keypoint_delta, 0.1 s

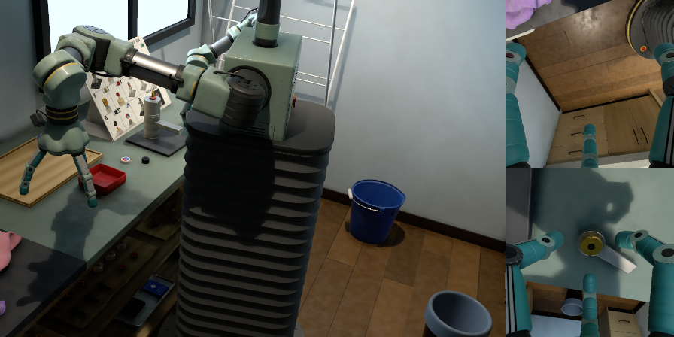R -122 941 1962, 0 100 0, 60 0 80, 66, tips 0 -42 146, 35 20 146, -35 20 146. L -312 648 987, 0 100 0, 15 0 99, 142, tips 0 82 147, 71 -41 147, -71 -41 147. Base. Camera 1786, 6 50 87, 99 -11 0

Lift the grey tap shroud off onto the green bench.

R494442496496499493506499506t500497500i504502500m496502500 L501500500499500500499500500 B500500500
